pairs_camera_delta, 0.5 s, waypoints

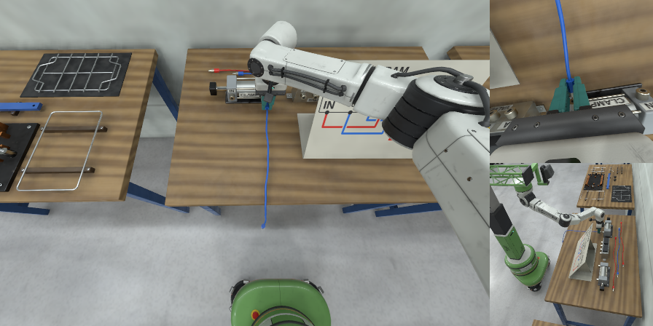R 81 -212 646, 0 37 93, -100 1 -1, 14. Base. Head 0 69. Camera 1434, 0 -36 -93

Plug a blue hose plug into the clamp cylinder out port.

position x=+4 y=-4 z=-1 rotation rx=+0.5 ry=-0.1 rz=+0.0 grip=-13 | base forward=+0 left=+0 turn_left=+0.0
